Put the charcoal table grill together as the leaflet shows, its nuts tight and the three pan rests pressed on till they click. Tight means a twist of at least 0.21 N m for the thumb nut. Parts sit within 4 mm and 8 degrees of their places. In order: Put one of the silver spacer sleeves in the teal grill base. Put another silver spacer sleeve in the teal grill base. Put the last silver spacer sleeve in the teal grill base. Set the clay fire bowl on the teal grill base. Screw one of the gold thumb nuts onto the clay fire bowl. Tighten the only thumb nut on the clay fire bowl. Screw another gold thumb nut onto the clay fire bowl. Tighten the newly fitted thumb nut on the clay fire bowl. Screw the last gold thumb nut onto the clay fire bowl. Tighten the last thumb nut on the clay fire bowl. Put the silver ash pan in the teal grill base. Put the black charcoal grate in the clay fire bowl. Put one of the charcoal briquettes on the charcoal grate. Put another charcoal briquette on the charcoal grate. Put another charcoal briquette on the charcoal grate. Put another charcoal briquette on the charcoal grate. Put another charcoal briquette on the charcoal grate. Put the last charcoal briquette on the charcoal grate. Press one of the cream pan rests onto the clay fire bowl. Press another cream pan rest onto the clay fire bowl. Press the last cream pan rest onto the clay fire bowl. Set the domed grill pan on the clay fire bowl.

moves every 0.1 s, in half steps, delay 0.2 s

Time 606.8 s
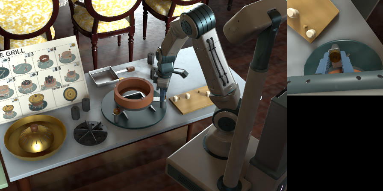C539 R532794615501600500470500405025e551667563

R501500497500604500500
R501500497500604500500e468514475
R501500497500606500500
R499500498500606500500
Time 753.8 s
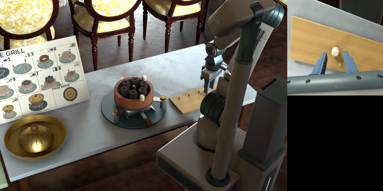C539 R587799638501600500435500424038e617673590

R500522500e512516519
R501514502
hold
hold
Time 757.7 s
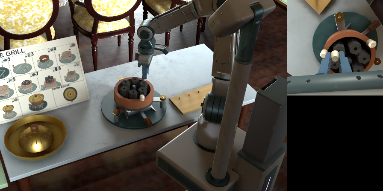C539 R512771625502600500479501402020e582670600

R407500483500488500500
R411502483501492502500
R428514487
R450528489
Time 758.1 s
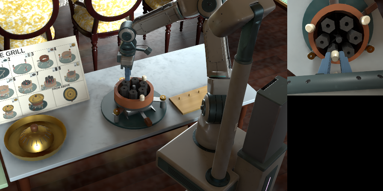C539 R491771620502600500490500401020e568676608

R475532494
R492524498
R502512499
R502504499
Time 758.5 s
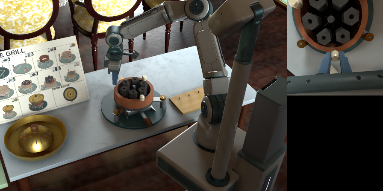C539 R479776618501600501491501400020e559681612

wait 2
R501500502
R501502502
R501504502
R503504501
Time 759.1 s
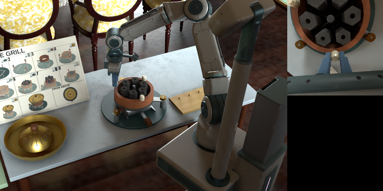C539 R479777618501600501491501400020e558682613

hold
hold
hold
R500502500
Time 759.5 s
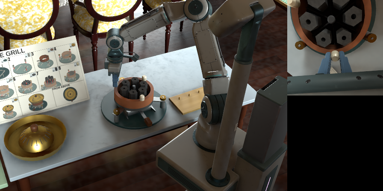C539 R480778618501600501491501400020e559682613

R500504500
R500506500
R500506500
R502508499
R502508499
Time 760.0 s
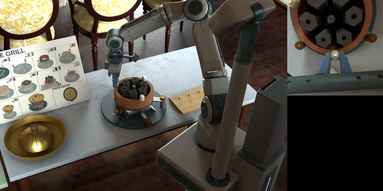C539 R480779618501600501491501400020e558682613

hold
hold
hold
R500500500
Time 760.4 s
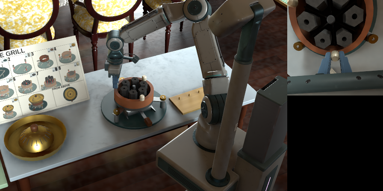C539 R480780618501600501491501400020e558683614

R500502500
R500506500
R501508502
R501510502
R501510502
Re501512513
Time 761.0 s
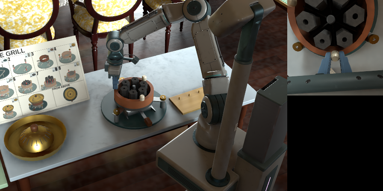C539 R480781618501600501491501400020e558683614

R501510502
hold
hold
R501508502
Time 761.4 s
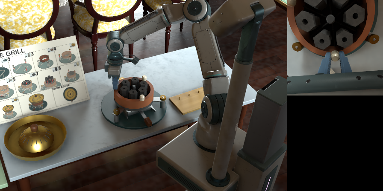C539 R479782618501600501491501400020e558684616

R501506502
R503504501
R503502501
R503500501
R501498502
hold
hold
R501496502
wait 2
R503496501500500500515
hold
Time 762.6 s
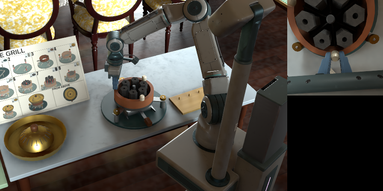C539 R479782618501600500491501400020e558684616

hold
R500498500
hold
hold
hold
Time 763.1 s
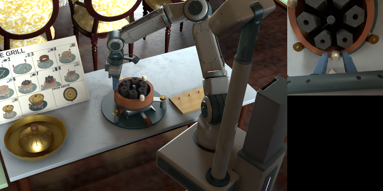C539 R480781619501600500491501400035e559684615

R500490500
R501476502
R502454499
R505436492
R518430472
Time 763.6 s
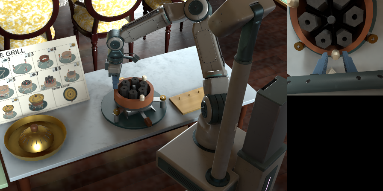C539 R480779619501600500491501400035e559683615

R535436450
R551454430
R556468420
R558474416
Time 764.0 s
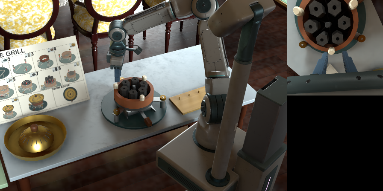C539 R483766613501600501491501400035e566676608

R555474423
R537484450499500498500e525468439
Re502480454
R501500497499500498521e491486463
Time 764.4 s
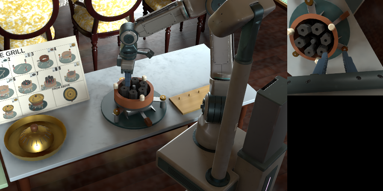C539 R495759597501600501491501400035e576666593

R509496485e500484455
R526488462
R538486448e529476422
R527488434
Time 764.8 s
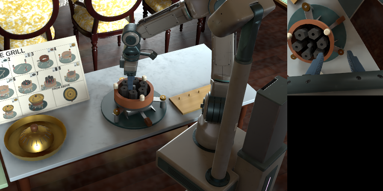C539 R497758593501600501491501400056e576662584

R504492420
R484496434
R475502464
R469504484e451490415
